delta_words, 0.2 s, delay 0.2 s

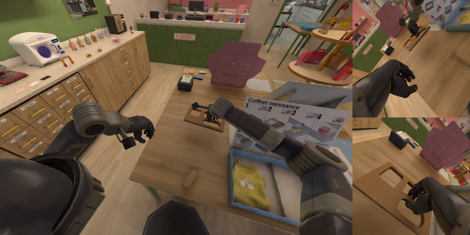R 190 513 454, 1 100 4, 26 -4 97, 7, tips 16 35 124, 21 58 126, 4 56 125, -13 54 122, -28 53 109. L -126 425 269, 0 100 0, -65 0 -76, 15, tips 15 -32 125, 21 -62 125, 4 -62 126, -13 -62 122, -28 -64 109. Base. Head 14 48. Camera 618, 0 74 67, 100 0 0

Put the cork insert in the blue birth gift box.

R left 18 up 16 near 55 ccw 9 close 7t498526488i499485494m501491496r501497498l500501500 L right 0 close 1t500500500i500501501m500500500l500500500 B500500500
